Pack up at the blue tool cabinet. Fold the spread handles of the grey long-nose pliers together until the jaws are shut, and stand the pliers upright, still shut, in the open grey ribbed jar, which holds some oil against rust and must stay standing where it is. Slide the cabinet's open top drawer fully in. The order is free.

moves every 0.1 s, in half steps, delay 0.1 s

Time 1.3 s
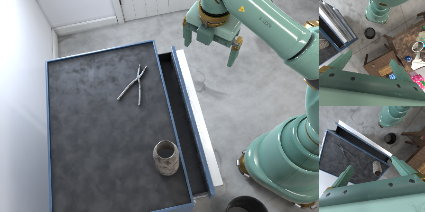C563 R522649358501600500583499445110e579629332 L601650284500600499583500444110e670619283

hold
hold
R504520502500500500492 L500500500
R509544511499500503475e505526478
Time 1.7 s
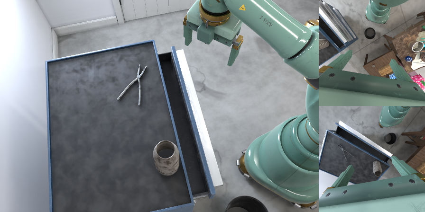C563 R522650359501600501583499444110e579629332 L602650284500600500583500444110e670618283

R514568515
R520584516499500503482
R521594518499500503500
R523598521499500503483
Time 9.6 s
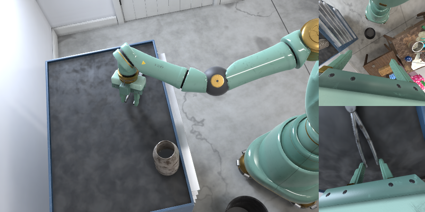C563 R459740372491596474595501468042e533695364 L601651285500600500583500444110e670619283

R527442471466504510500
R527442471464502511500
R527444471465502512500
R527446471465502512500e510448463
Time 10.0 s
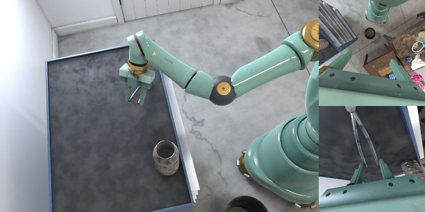C563 R465728366482585451594501466042e536693355 L602650285500600500583500444110e670619283

R528446469464502511500e510420463
R526450467464502511500e511420469
R526454470465502512500e512424478
R526456470466502514500e510422489
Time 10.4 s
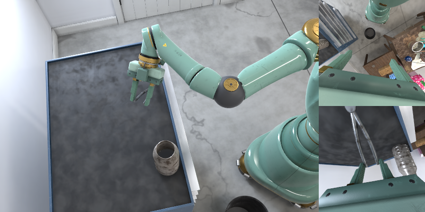C563 R471717359473568432593500463042e538679347 L602651285500600500583500444110e670619283

R528458469466502514500e510432494
R526462470465502512500e510434501
R526466470465502512500e507440507
R525470472466502514500e505442516
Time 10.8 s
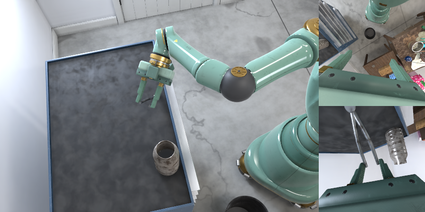C563 R476708353465544418592501461042e541664345 L602650285500600500583500444110e670618283

R527470471467502516500e504436526
R528458469466502514500e505438530
R528444469468500513500
R528422469472502513500
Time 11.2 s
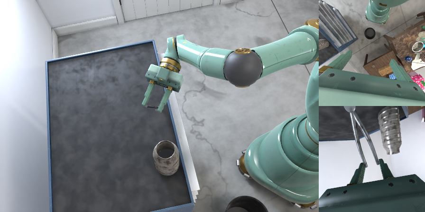C563 R482701346459518410591500459042e543651349 L602651285500600500583500444110e670619283

R526404470477502512500e536422513
R523396469480502510500e545424507
R517394471484502508500e551444484
R513396468488502507500e557462467
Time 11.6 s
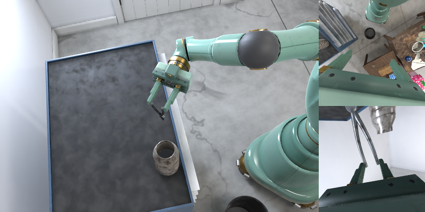C563 R488682339457498410590500457042e550636351 L602650285500600500583500444110e670618283

R510400463490502506500e561474457
R508406457492504503500e562488449
R509416450495504503500e563496446
R509442435e559506447
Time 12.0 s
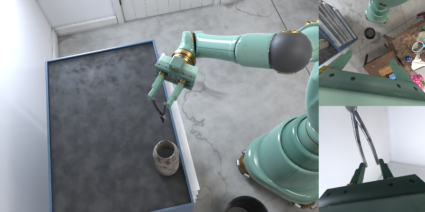C563 R490661331455490411589500455042e564629342 L602651285500600500583500444110e670619283

R507470425498502501500e552514451
R505494436e539514464
R505506455e524510478
R503506479
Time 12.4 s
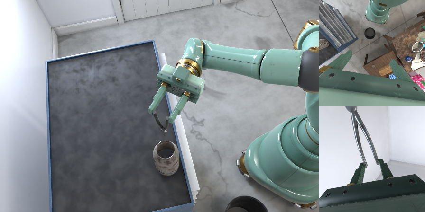C563 R491653316454489412589501454042e575632332 L602651284500600500583500444110e670619283

hold
R501500502500502500500
hold
hold
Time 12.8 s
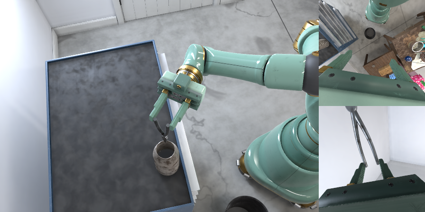C563 R491654313454488412588501453042e576632330 L602650285500600499583500444110e670618283

hold
hold
R501496502
hold
hold
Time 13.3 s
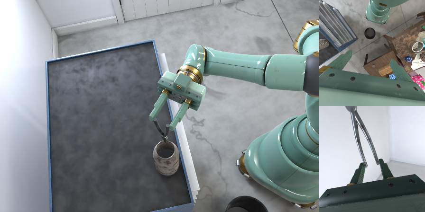C563 R491654313453489412588501453042e576632330 L602651285500600500583500444110e670618283

hold
R503514501491500501500
R503534501485500502500
R502562499485500502500
R502586499489498502500
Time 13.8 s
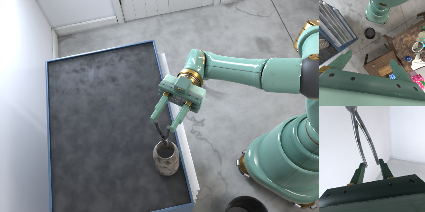C563 R492657313453483413588499453042e574635330 L602650285500600500583500444110e670618283

R503598501494498501500
R503600501
R504592502
R502580503
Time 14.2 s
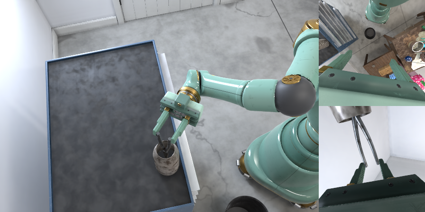C563 R492678313454478414589497454042e566650326 L602651285500600500583500444110e670618283

R502566503
R501554502
R503540501
R502524499
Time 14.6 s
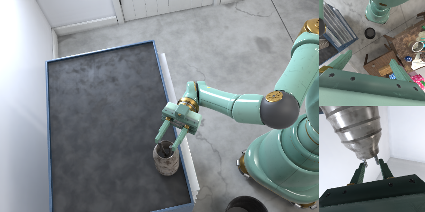C563 R492694313454478414589497454042e562663324 L602650285500600500583500444110e670618283

R502510499
hold
hold
hold
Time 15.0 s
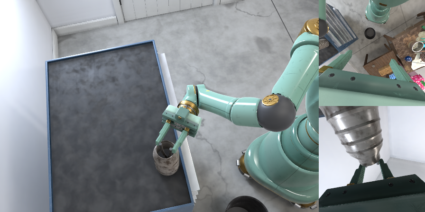C563 R492697313454478414589497454042e562666324 L602650285500600500583500444110e670618283

R500498500500500500500
hold
hold
hold
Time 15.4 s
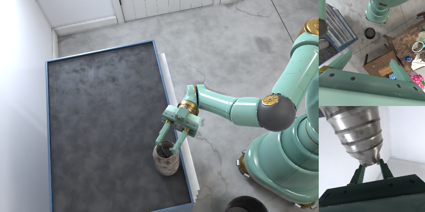C563 R492697313454478414589497454042e562666324 L602651285500600500583500444110e670619283

R501500502500500500518
hold
hold
hold
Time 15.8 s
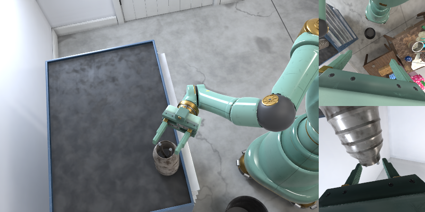C563 R492697313454478414589497454060e562666324 L602650285500600500583500444110e670618283

R503494505
R511482514
R519474526
R522472538500500500500
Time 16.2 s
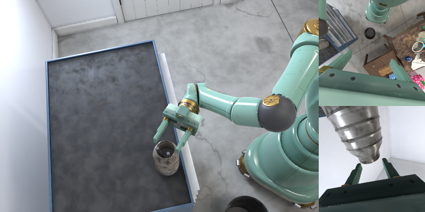C563 R493695314454478414589497454060e562666323 L602651285500600500583500444110e670618283

R518476548500502500500e532590473
R519476549e540636477
R533474557e535658499
R545472568e520652525
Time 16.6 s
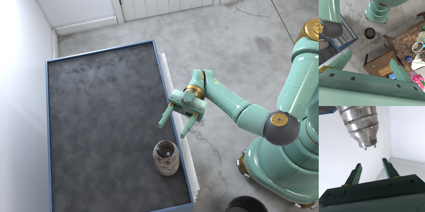C563 R497690324453480414588497453060e569683319 L602651285500600500583500444110e670618283

R540476560e505614535
R527482542497498502500e496568531
R514490522e497534518
hold
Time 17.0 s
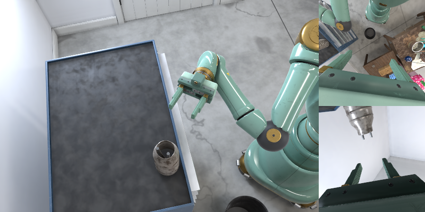C563 R505685336454479414588497453060e571708325 L602650285500600500583500444110e670618283

hold
hold
hold
hold
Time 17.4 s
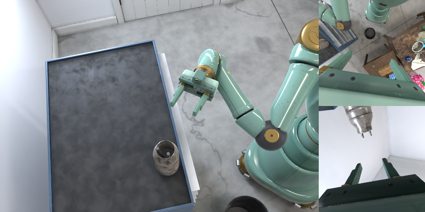C563 R505685337454478414588497453060e571710325 L602650285500600500583500444110e670618283

hold
hold
hold
hold
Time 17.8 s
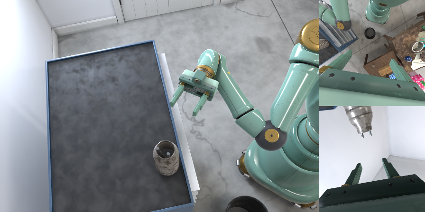C563 R505685337454478414588497453060e571709325 L602650285500600500583500444110e670618283

hold
hold
hold
hold
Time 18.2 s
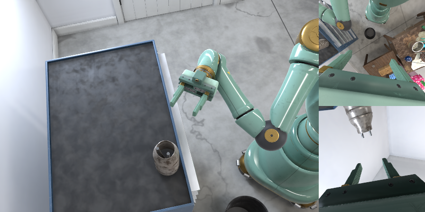C563 R505685337454478414588497453060e571709325 L602650285500600500583500444110e670618283

done
